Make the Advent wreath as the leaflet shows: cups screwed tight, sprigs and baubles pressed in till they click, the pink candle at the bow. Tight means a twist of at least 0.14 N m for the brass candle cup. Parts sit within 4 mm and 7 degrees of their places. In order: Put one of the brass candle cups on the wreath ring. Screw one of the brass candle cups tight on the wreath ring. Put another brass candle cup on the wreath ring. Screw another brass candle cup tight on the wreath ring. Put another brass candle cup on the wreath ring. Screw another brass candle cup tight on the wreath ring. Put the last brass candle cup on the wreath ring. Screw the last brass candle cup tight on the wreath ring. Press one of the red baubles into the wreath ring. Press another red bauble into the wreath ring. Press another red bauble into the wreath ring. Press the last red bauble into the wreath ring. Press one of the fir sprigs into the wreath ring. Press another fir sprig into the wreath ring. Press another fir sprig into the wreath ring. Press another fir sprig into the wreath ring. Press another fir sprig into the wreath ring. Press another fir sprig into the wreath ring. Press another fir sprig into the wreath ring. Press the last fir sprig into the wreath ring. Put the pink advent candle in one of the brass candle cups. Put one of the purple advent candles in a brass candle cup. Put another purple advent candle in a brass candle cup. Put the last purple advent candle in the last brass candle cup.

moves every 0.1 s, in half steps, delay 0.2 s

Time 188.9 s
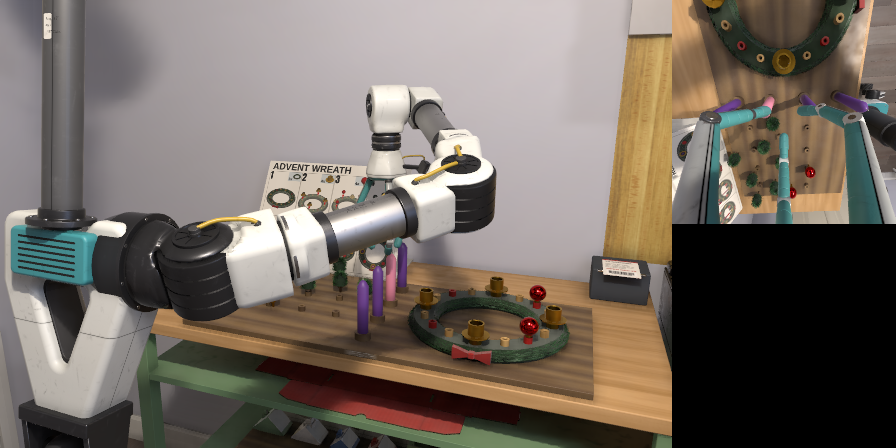C515 R522590547501600500418501442047t500470699i525515699m474515700e544543466

R334528510499488502500
R340538513499488502500
R347544516499490502500
R365554512499490502500e457514569
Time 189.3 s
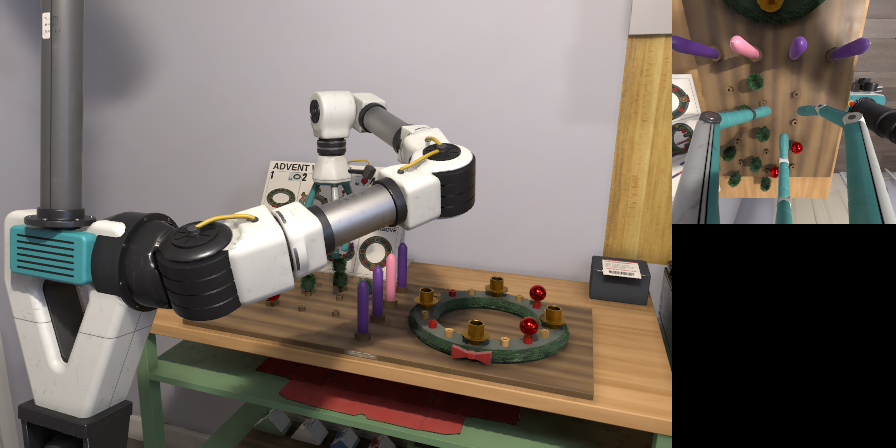C515 R494594550500600500423500437047t500470699i525515699m474515700e538541477

R389560509501490503500e465520555
R423560503502490501500e476522538
R454554501502492501500e489526521
R478536500e500518506
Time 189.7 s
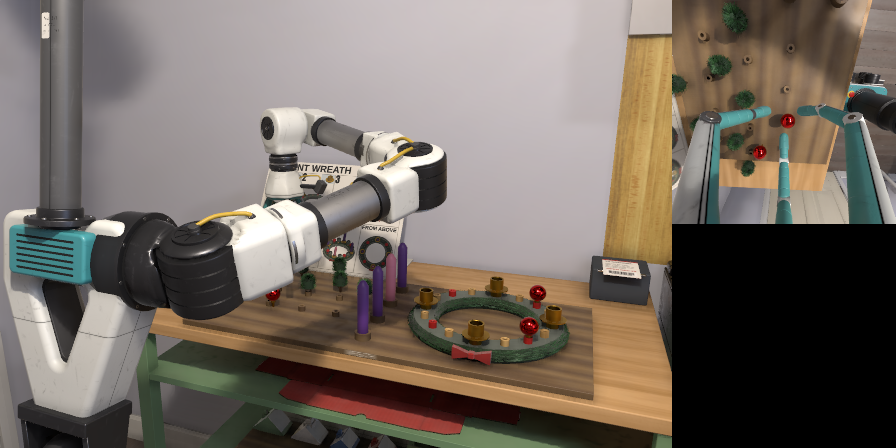C515 R470603553500600500427500432047t500470699i525515699m474515700e530543490

hold
hold
hold
R496518498
